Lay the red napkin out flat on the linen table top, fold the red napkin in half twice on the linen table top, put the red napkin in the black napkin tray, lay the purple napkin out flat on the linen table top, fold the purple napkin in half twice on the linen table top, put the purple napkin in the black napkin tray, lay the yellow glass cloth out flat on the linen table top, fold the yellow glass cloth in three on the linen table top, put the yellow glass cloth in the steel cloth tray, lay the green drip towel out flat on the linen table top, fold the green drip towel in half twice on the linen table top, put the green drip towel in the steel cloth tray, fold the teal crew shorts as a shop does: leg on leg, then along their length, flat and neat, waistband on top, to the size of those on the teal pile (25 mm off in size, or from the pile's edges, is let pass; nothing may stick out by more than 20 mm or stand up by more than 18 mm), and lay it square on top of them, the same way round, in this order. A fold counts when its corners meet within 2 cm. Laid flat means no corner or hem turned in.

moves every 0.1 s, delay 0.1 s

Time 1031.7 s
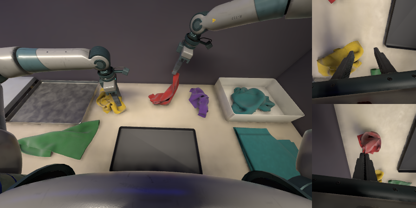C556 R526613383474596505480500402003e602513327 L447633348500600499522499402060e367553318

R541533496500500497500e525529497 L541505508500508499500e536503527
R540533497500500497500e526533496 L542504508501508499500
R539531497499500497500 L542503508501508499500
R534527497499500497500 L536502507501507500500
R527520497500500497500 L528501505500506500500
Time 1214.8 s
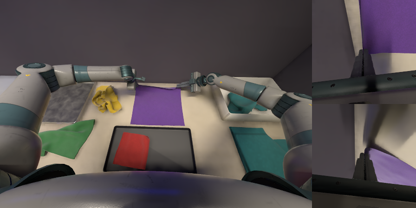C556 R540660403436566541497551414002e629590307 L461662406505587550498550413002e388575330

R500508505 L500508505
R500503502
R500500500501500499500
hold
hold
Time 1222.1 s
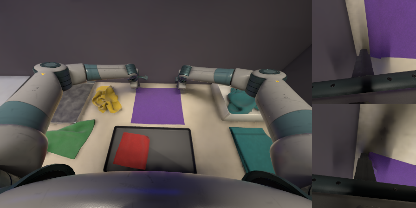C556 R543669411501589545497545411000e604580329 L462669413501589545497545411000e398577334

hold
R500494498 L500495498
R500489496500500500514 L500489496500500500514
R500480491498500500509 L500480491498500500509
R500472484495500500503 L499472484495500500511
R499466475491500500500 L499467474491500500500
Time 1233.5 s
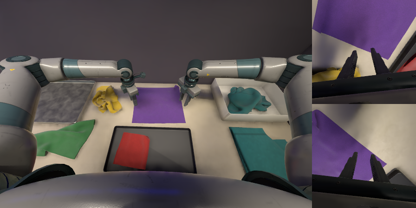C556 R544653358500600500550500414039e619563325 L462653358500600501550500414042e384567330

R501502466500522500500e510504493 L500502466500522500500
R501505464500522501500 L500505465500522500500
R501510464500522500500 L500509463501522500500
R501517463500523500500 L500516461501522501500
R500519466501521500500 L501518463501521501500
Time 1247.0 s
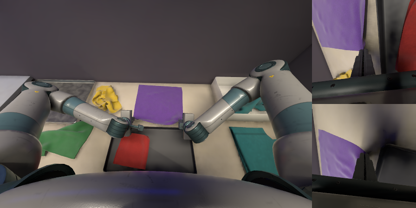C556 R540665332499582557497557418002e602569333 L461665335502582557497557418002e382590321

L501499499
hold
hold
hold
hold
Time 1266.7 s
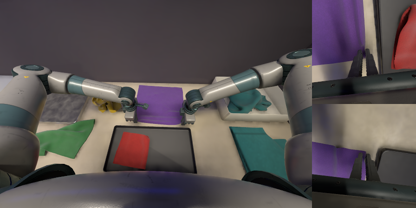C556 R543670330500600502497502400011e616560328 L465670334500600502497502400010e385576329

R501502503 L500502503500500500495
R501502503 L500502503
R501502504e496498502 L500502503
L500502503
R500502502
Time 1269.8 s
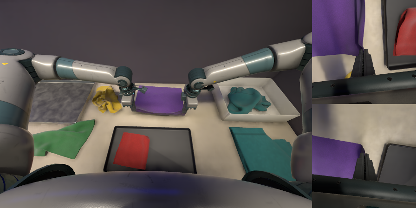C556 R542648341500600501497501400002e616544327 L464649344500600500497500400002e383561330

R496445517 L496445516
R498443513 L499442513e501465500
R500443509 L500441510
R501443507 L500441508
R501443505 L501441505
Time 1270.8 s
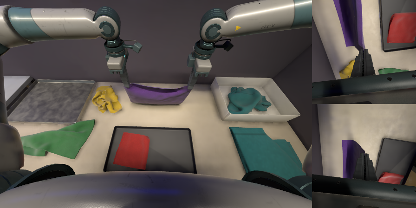C556 R541602347500600501497501400002e618517319 L463602350500600501497501400002e380534327

R499450471 L499450470
R499457468e504475482 L498457467
R499464466 L499464466e498476490
R498471464 L499472464
R498477463 L499477463
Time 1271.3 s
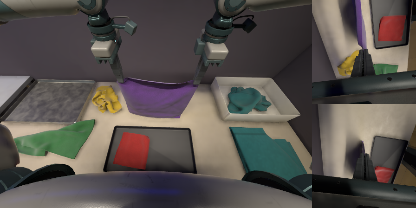C556 R540584335500600501497501400002e621505311 L462584338500600501497501400002e379523323

R499484463 L499484462
R500490463 L499489463
R500495465e503492491 L499495465
R499498468 L499497468
R499499474 L499499474
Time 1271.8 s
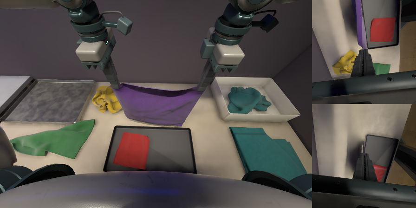C556 R540578320500600501497501400002e622498306 L462578322500600501497501400002e377516320

R499499479 L499500480
R500499487 L500500488
hold
hold
L500499498
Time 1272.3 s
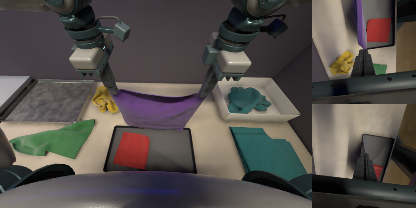C556 R540578315500600500497500400002e623497305 L462578317500600500497500400002e377515319

hold
hold
hold
hold
hold
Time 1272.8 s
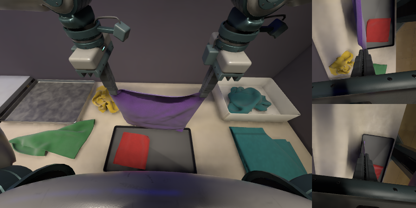C556 R540578314500600500497500400002e623497304 L462578317500600500497500400002e377515319

hold
hold
hold
hold
hold
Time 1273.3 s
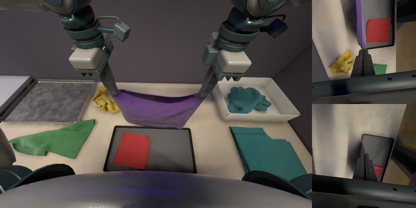C556 R540578314500600500497500400002e623497304 L462578317500600500497500400002e377515319

hold
hold
hold
hold
hold
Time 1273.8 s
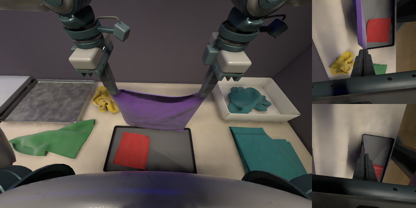C556 R540578314500600500497500400002e623497304 L462578317500600500497500400002e377515319

hold
hold
hold
hold
hold
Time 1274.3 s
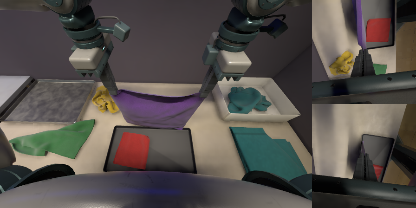C556 R540578314500600500497500400002e623497304 L462578317500600500497500400002e377515319

hold
hold
hold
hold
hold
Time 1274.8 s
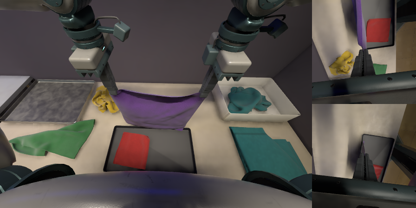C556 R540578314500600500497500400002e623497304 L462578317500600500497500400002e377515319

hold
R500499495 L500499496
R500499491 L499499492
R500499486 L499499486
R500500482 L498500482e500494497
R500501480 L499501480
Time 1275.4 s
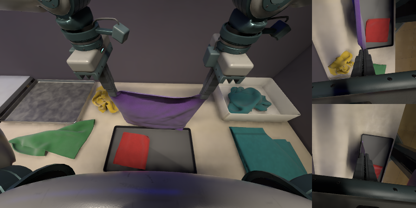C556 R540578311500600501497501400002e623497304 L461578314500600500497500400002e377514318

R500502479 L499502480
R500505481e499497498 L499505481
R500509484 L499508484
R500510489 L499510489
R500510494 L500510494
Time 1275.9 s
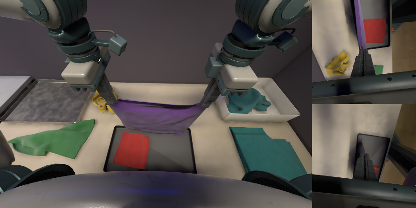C556 R540580305500600501497501400002e622495303 L461580307500600501497501400002e377512318

R500506497 L500507497
hold
hold
hold
hold
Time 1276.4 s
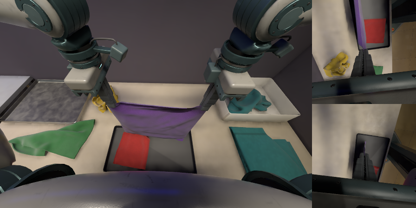C556 R540583304500600500497500400002e622496304 L461583307500600500497500400002e377514319

hold
R500500499
hold
hold
hold
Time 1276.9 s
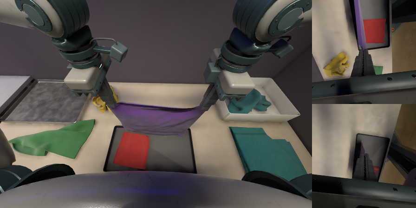C556 R540583304500600500497500400002e622496304 L461583307500600500497500400002e377514319

hold
hold
hold
hold
hold
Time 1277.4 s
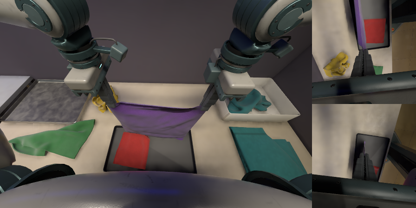C556 R540583304500600500497500400002e622496304 L461583307500600500497500400002e377514319

hold
hold
hold
hold
hold
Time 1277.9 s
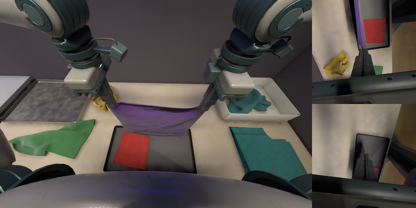C556 R540583304500600500497500400002e622496304 L461583307500600500497500400002e377514319

hold
hold
hold
hold
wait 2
R500502503 L500503502
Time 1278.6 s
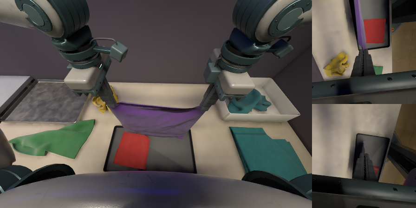C556 R540583304500600500497500400002e622496304 L461583307500600500497500400002e377514319

R500505508 L500506508501500500500
R501508518502500500500 L500508519502500500500
R501509529503500500500e501511507 L501509530503500500500
R502510540505500500500 L501511539505500500500
R502513547507500500500 L501513546506500500500
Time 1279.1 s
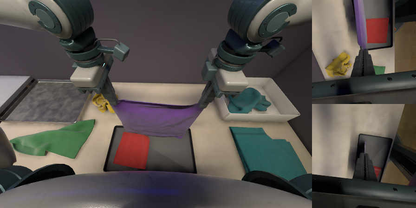C556 R540585309500600501497501400002e622499306 L461585312500600501497501400002e377517320

R502517551508500500500e498516513 L501517551507500500500e500517507
R501521553507500500500 L501522553507500500500
R501525554506500499500 L502526554507500500500
R501529553506500499500 L502529552506500500500
R502533551e494525518 L502532550505500500500
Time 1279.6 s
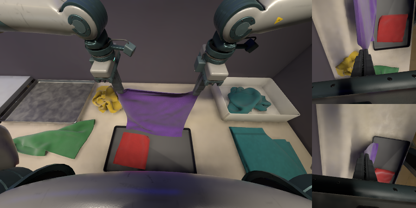C556 R540593330500600509497509400002e622506311 L461593333500600509497509400002e377525323

R502535548504500500500 L502535547504500500500
R502537546 L501537546e506525510
R503537545503500500500 L501538546503500500500
R502537545 L502538546
R502537545503500500500 L502538546503500499500
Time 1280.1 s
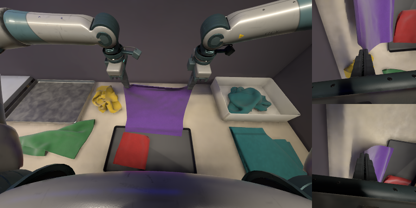C556 R541607350501599513497513401002e619516319 L462608353500599513497513401002e379535327

R501537546e487527517 L503537546
R501536547 L502536547e515522511
R501534548502500500500 L502534548503500500500
R502531549503499500500 L503532549
R502530550 L503530550503500500500
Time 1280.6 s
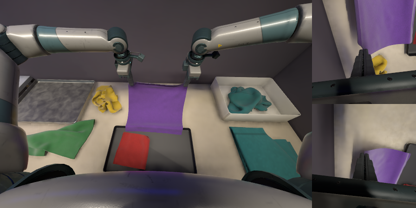C556 R542622369501599514497514401002e614527325 L463623372500599514497514401002e384544331

R501528549503500501500 L503527550
R501524543 L502522544
R500517535e483516512 L502517535
R500509522502500500500 L502509521502500500500
hold
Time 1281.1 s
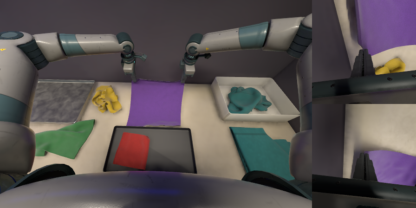C556 R542634388500599516497516401002e607537331 L463634391500599516497516401002e392552335

L501500502
hold
R500499499
hold
hold
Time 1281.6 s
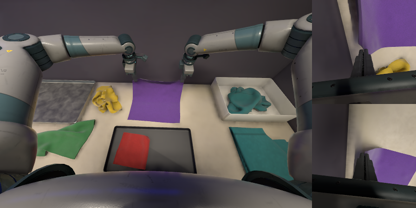C556 R542636391501598518497518402002e606538332 L464636394500598517497517402002e394553336

L500499499
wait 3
R500500499 L499500499
R498504497 L498504498501501500500
R495509493501501500500 L495509497
R491515486502502500500 L492515493502502499500
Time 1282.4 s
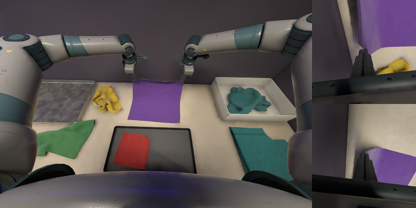C556 R542636391500598518497518402002e606538332 L463637394500598517497517402002e393553336

R489519480503503500500 L490518489503503499500
R490518472503503500500 L490517481504503499500
R492514465504503500500 L492512473504503500500
R495508459504502500500 L495507464504502500500e480503489
R496505454504501500500e509499495 L496504456504501500500
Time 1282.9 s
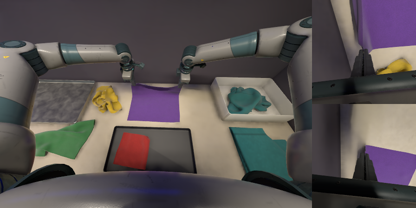C556 R539643383501598521493521403002e606540332 L460643389501598522494522403002e387557332

R497504451504500500500 L496504451504500500500
R497505451504500500500 L496505450504500500500
R497510451504500499500 L496510451504500499500
R497515453504500499500 L497515453504500499500
R497518457504500499500e498518503 L498518457504500500500
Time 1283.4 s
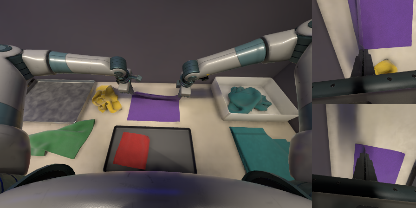C556 R537645364502596528492528404002e610540330 L458645371502596528493528404002e379558327

R497518462504500500500 L498519461503500500500
R497519466503500500500 L498519464503500500500
R497520469503500500500 L498520468
R497518474 L498518474502500500500
R498515480502500500500 L499515481502500500500e499512497
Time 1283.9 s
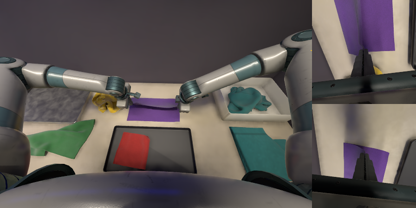C556 R536653349502594533493533406002e609549332 L457653355502595533493533406002e375566324

L499509488
R500504494
hold
hold
hold
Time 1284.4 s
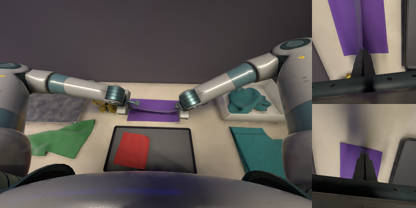C556 R535657344502594534493534406002e608554332 L457658350502594534493534406002e375569323

R500501498 L499500496
R499503497501499500500 L498502493501499500500
R497505495501498500500 L496505488501498500500
R496507493501497500500 L495508486501497500500
R496509492502497500500e494507503 L495510485502497500500
R497511491502497500500 L497511484502497500500
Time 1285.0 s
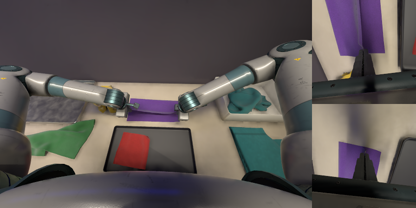C556 R534659343502594535495535406002e607556332 L456660347501594535495535406002e374571322

R498512491 L498512486
R499511491502499500500 L499512488502499500500
R500510492 L500510491
R500508493 L500508494
hold
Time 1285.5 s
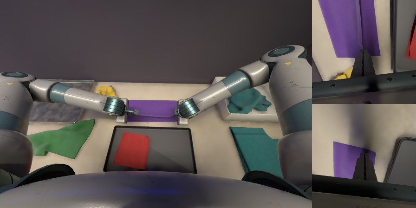C556 R534664340501593537497537407002e605561333 L455664342501593537497537407002e373577320

R500502497 L500502498
hold
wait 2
R500500500501499500500 L500499498501499500500
R499500500502499500500 L499499497502499500500
R497501501503498500500 L497501495503498500500
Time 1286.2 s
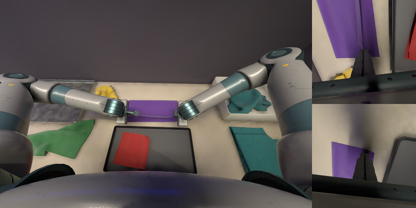C556 R534665339501593538497538407002e605563333 L455665341501593538498538407002e373578319

R496502501503498500500 L496502494503498500500
R496503501504498500500 L496504494504498500500
R497504500505498500500e501516497 L497504495505498500500
R499504499505498500500e504521494 L498504496505498500500
R500503498505499500500 L500503497505499500500
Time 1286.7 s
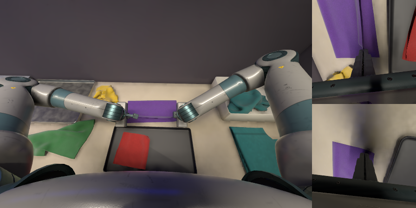C556 R532666340500591542499542409002e604565333 L454666340500591542500542409002e373581318

Re504515495 L501502498
hold
hold
hold
R501499499500500500516 L500499499500500500516
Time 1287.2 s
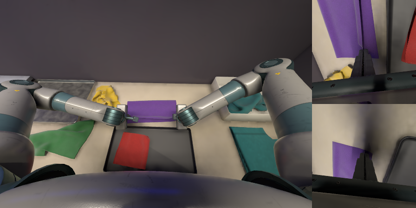C556 R532667339499589545500545411002e606571331 L453668339500589546501546411002e373583317

R501497499499500500500 L500497498499500500500
R500495498498500500511 L500494497498500500514
R500493491494500500500 L500492491494500500500
R500493484490500500500 L500491485491500500500e500485505
R500491480487500500500 L500490480487500500500
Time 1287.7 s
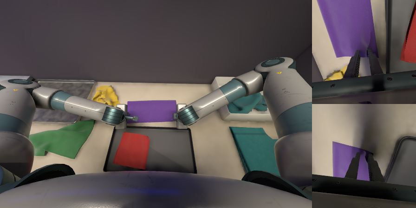C556 R532666339499590543500543410024e606570331 L453666338500590543501543410024e373582317

R500489480485500500497 L501489480485500500500
R500485485485500500500 L501485485484500500500
R500482491486500500500 L501483491485500500496
R500483497489500500500 L501483497489500500500
R500486500492500500500 L501486499492500500500
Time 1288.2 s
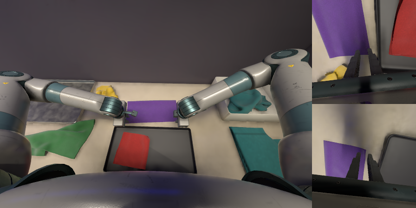C556 R532661332500597525500525403021e608562332 L453662332500597525501525403020e372574320

R500492501495500500500e500486501 L500491500
hold
R500498499
hold
hold
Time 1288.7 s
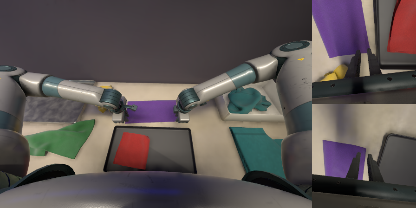C556 R532658333500598518500518402021e608556332 L453658332500598518501518402020e372570320

R499501504498499500496 L501500503498499500497
R497502510496499500488 L502502509495499500489
R494505518492498500500 L503505516491498500500
R492508522488498500493 L504508521488498500493
R492512522488498500500 L504512521488498500500
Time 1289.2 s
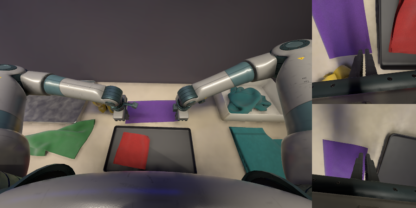C556 R531659336500599512502512401000e606555333 L454660336500599511502511401000e373569322

R493515518490498500500 L503515518490498500500
R496518512494499500500 L502518513
R498518508 L501518508
R499515504 L501515504
R500511501e497506501 L501511501
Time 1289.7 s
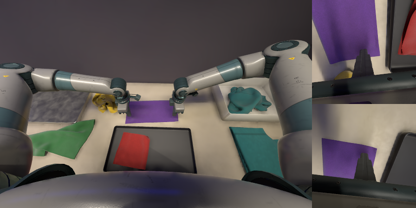C556 R529665342500600500504500400000e603558334 L455666342499600500504500400000e377571324

R501508500 L500507500500500500500
R501506499 L500505499
R501505499 L500504499
R500504498 L500504499
R500503498 L500502498
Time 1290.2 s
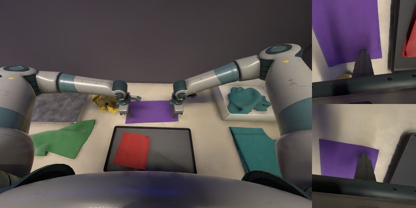C556 R529670343500600500504500400000e602560334 L455670342499600500504500400000e377573324

R500502497 L501501497
L500501495
R500501496 L500501494
L500501494
R501501496 L500501494
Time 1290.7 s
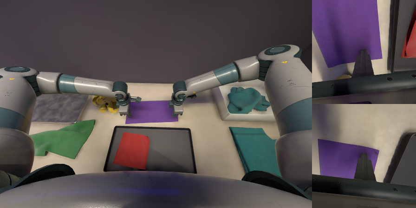C556 R529671343500600501504501400000e602561334 L455671342499600500504500400000e377574324

L500501494
R501501496 L500501493
L500501494
R501500496 L500500494
R501498497 L500498496
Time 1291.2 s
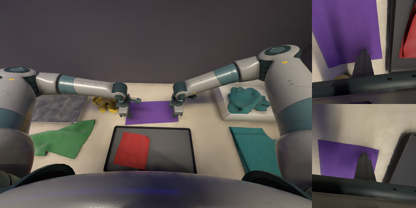C556 R529671342500600501504501400000e602561334 L455671340500600500504501400000e377574323

R501496498 L500496497
R501491498 L500492498
R500485499 L501486498
R500474499 L501475498e497484502
R500466499 L501466499
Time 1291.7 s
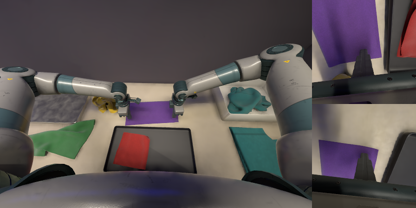C556 R529668341500600500504500400000e603560334 L455669339499600500504500400000e376573323

R500465499 L501465499
R500471499 L500471499
R500481499 L500482499
hold
R500496499
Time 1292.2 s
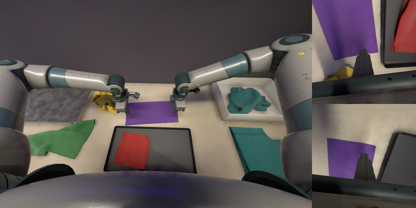C556 R529657342500600501504501400000e605552334 L455657339500600500504500400000e375566324

hold
hold
R499498497500496500514e498497501 L500498504500503500514e501501501
R497497496500492500509 L499497510500508500509e501495502
R494495494500485500500 L498496518500514500500
